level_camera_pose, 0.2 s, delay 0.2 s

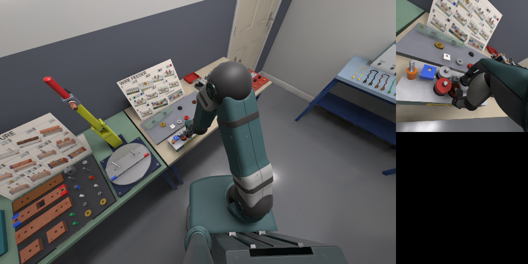R -65 728 462, -14 99 -4, -29 0 96, 13, tips 17 27 106, 17 67 108, 6 43 74. Base. Head -2 57. Camera 804, 0 84 54, 100 0 0
R484682365486599496471500596013t500500500i500500500m500500500 B500500500 E500500

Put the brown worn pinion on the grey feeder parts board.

R484686365486599496472501596013
